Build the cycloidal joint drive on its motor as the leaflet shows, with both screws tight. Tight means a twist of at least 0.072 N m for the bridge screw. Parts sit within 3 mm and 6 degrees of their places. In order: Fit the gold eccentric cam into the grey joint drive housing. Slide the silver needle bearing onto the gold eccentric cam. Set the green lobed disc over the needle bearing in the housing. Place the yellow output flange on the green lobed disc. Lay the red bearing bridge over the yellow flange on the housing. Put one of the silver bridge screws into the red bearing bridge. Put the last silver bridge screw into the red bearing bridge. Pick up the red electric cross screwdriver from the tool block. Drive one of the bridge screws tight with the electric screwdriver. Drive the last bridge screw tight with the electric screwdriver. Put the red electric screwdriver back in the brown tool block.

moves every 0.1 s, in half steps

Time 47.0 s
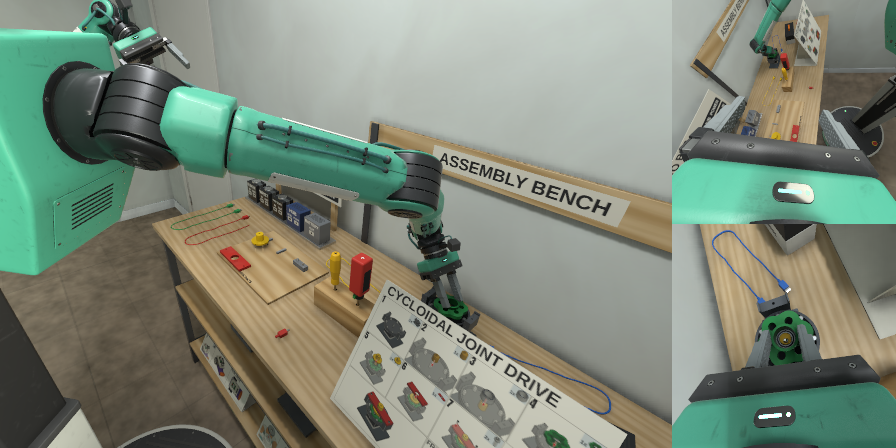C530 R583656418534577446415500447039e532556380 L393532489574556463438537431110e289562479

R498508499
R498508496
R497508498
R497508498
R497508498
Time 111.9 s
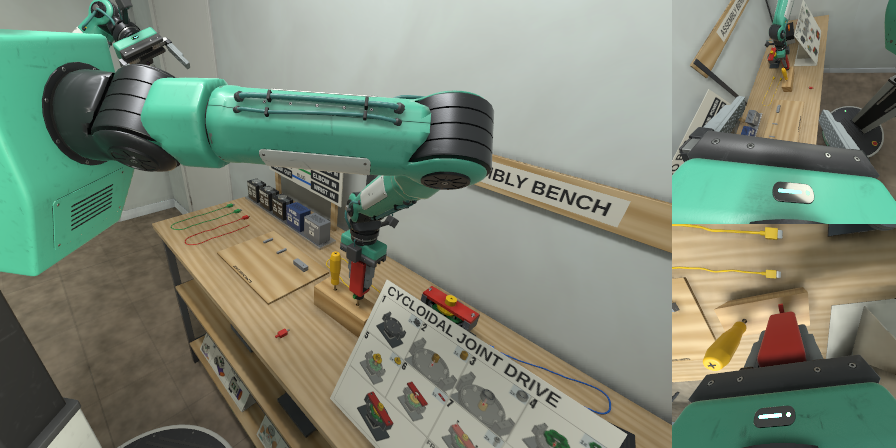C530 R521644423500600499572500431042e535530352 L393532489574556463438537431110e289562479

R499498497500500500460
R499498497500500500490
R499498497500500500490
R498498499500500500490
hold
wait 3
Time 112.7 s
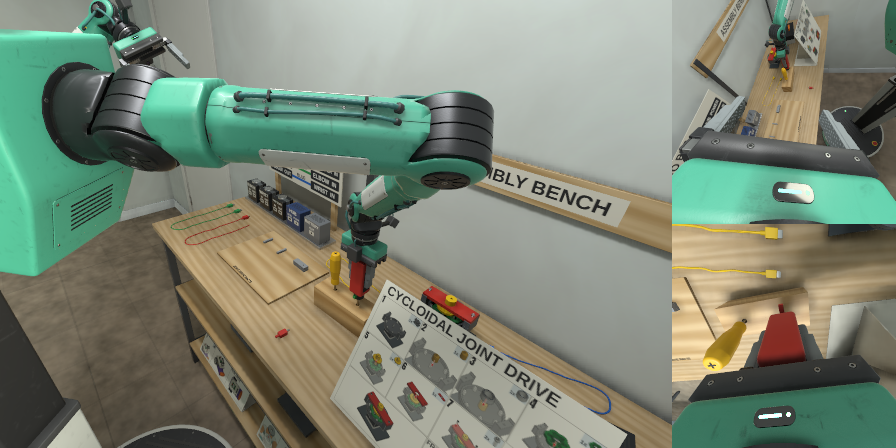C530 R521644423499600499572500431042e535530352 L393532489574556463438537431110e289562479

R497488498
R497474498
R498450499
R498430499
R498410496
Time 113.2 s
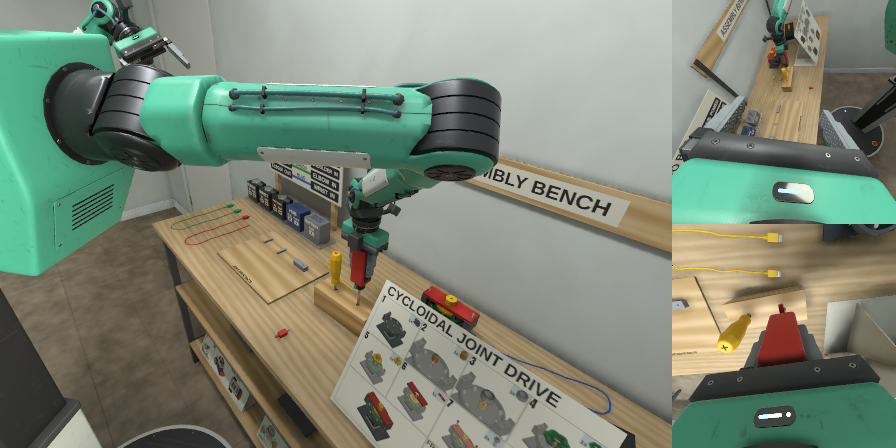C530 R521634423499600499572500431042e534526348 L393532489574556463438537431110e289562479

R502404497
R528416491e488476461
R559436485e488480461
R585454479501500498500
R596468476
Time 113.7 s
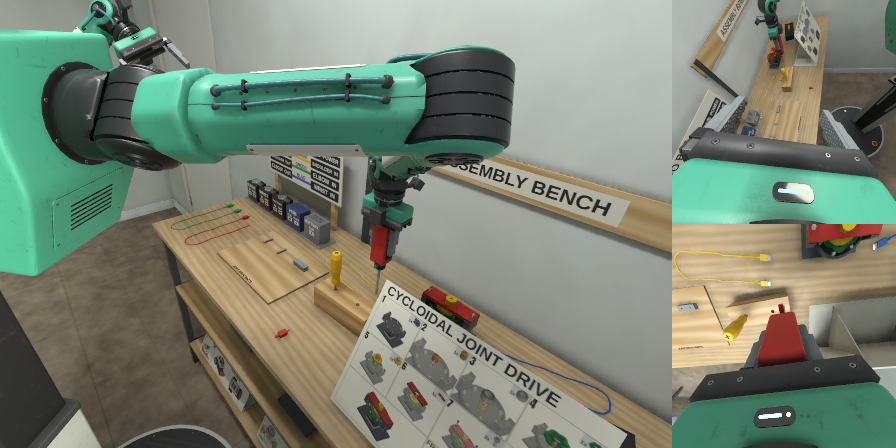C530 R535617420500600499572500431042e531518338 L393532489574556463438537431110e289562479

R600474474
R599476476
R599476476
R599478476
R602480475
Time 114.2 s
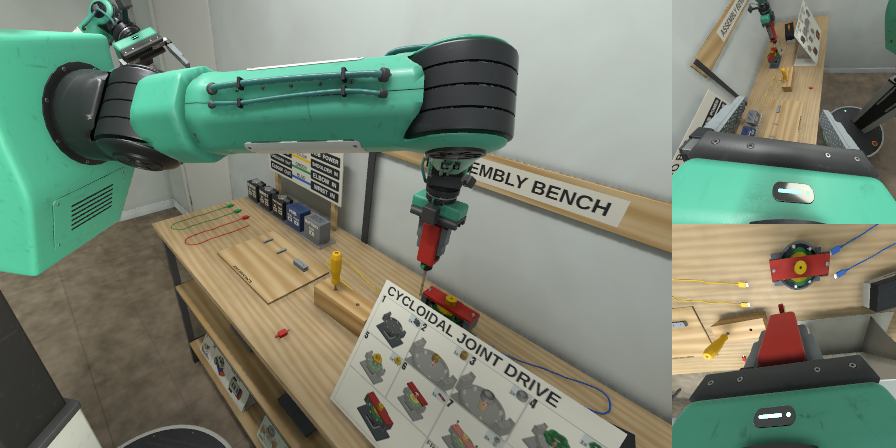C530 R562612414499600499572500431042e530515336 L393532489574556463438538431110e289562479

R602482475e506516510
R600484474e509522517
R597486475e510524522
R586492478
R573498481
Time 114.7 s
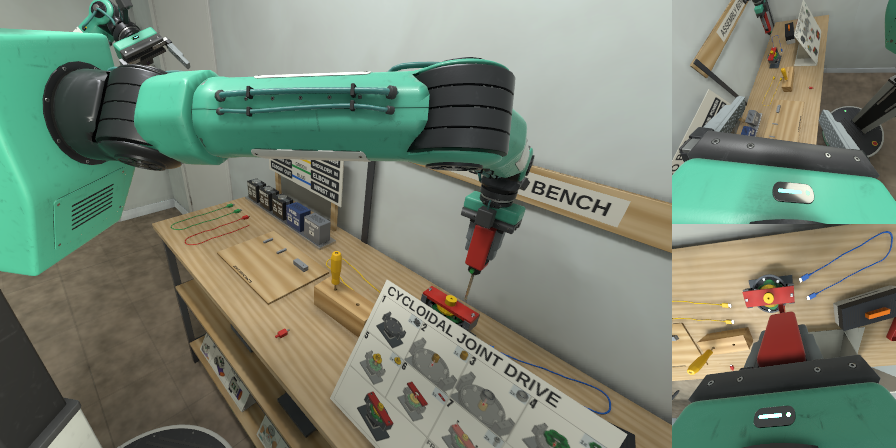C530 R587610409499600500572501431042e532520340 L393532489574556464438537431110e289562479

R546508487
R521516491
R505516496
R498506496
R497498498
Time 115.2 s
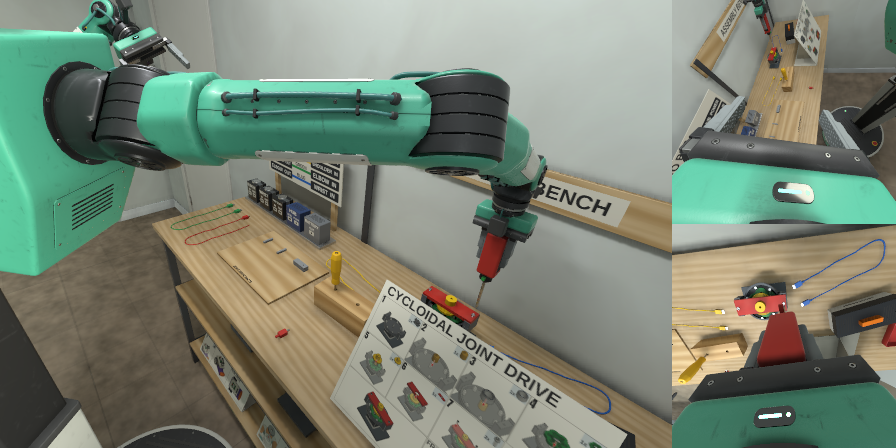C530 R592614407500600500572500431042e533523343 L393532489574556463438537431110e288562479

R497496498
hold
hold
R497500498
R494510499
R494518499
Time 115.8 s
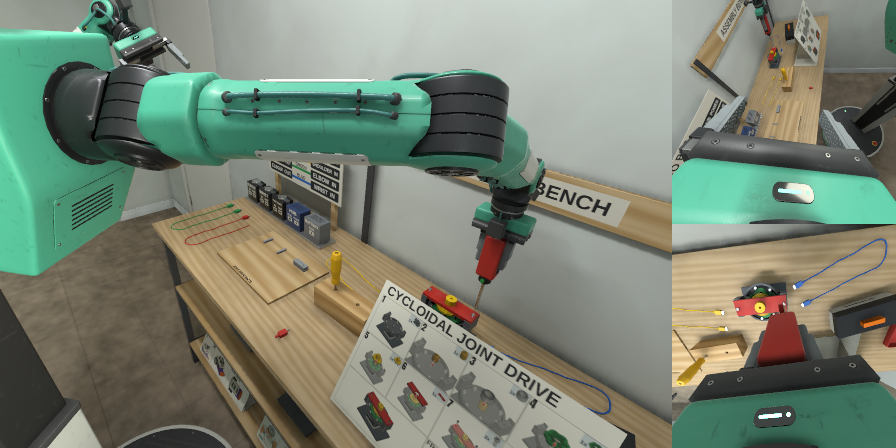C530 R592616408500600500572500431042e533523344 L393532489574556463438537431110e289562479

R496522500
R497518498
R497512498
R498506496
R497508498
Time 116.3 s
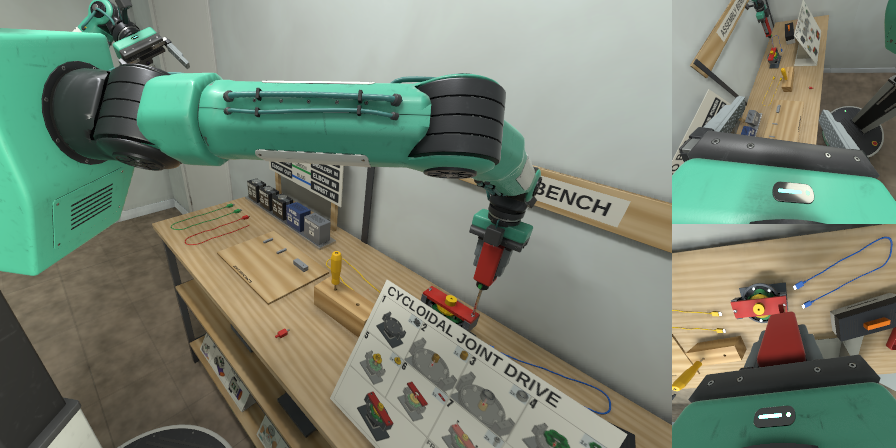C530 R592620407500600500572500431042e534524346 L393532489574556463438538431110e289562479

hold
R498506499
hold
R498508499
hold
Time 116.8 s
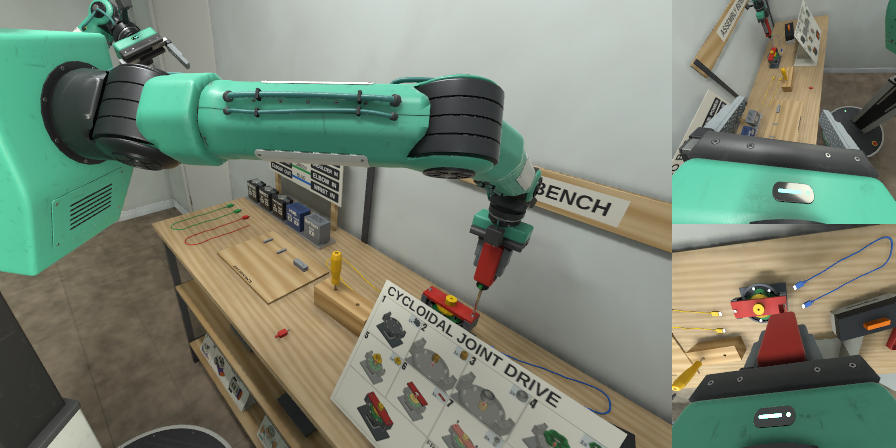C530 R592620408500600499572500431042e534525346 L393532489574556463438538431110e289562479

R497506498
hold
hold
hold
hold
